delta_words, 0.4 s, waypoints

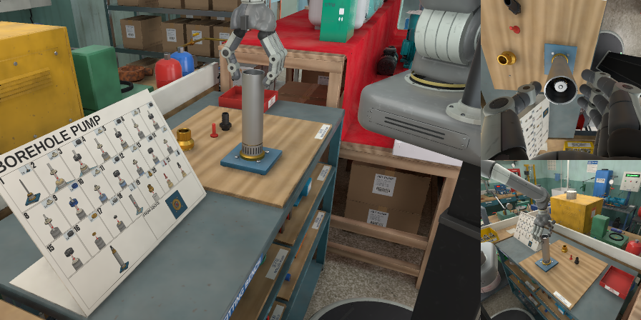R 33 274 1008, 2 100 -1, 93 -2 -38, 73, tips 0 -49 176, 30 46 178, 0 47 178, -30 46 178. Base. Camera 546, 0 47 88, 100 0 0

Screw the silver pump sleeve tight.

R up 1 away 2 ccw 47 close 1t500500500i500500500m500500500r500500500 B500500500
